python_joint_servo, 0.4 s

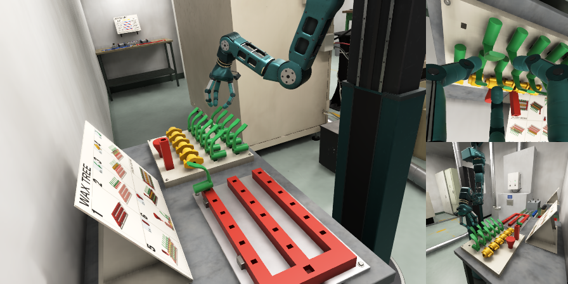R joints 59 15 105 -7 -87 -135, 336 -353 997, 34 14 -93, 13 97 19, 48, tips 0 -32 153, 28 16 153, -28 16 152. Torso joints 812. Base. Camera 688 685 1369, -26 -86 -44, -93 34 -13
arm.servo_j([1.035, 0.263, 1.827, -0.116, -1.518, -2.358])
arm.gripper.move(0.048)
arm.move_thumb(0.000, -0.032, 0.153)
arm.move_index(0.028, 0.016, 0.153)
arm.move_middle(-0.028, 0.016, 0.152)
torso.move(0.812)
base.move(0.000, 0.000, 0.000)

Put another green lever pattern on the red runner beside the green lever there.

arm.servo_j([0.996, 0.252, 1.652, -0.109, -1.316, -2.484])
arm.move_middle(-0.028, 0.016, 0.153)
